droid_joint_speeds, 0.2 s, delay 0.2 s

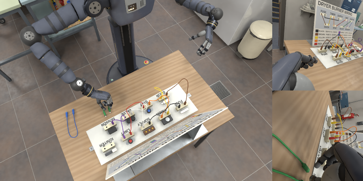R joints 13 88 -54 107 154 -12 -139, 438 -392 40, 57 -11 -81, 23 97 3, 8, tips 15 30 124, 15 63 125, 6 44 75, -10 40 66, -21 39 60. L joints -12 33 18 114 93 -73 2, 399 237 140, -16 -79 -59, -96 25 -9, 96, tips 15 12 123, 21 -106 124, 4 -106 125, -13 -107 122, -28 -104 102. Torso joints 764. Camera 941 -442 1131, -42 20 -89, 51 86 -4

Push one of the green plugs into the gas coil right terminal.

[-0.04, -0.05, 0.02, -0.03, 0.03, 0.01, -0.09, 0.91, 0.000, 0.000, 0.000, 0.000, 0.000, 0.000, 0.000, 0.000, 0.000, 0.000, 0.000, 0.000, 0.000, 0.000, 0.000, 0.00, 0.00, 0.00, 0.00, 0.00, 0.00, 0.00, 0.00, 0.000, 0.000, 0.000, 0.000, 0.000, 0.000, 0.000, 0.000, 0.000, 0.000, 0.000, 0.000, 0.000, 0.000, 0.000, 0.000]
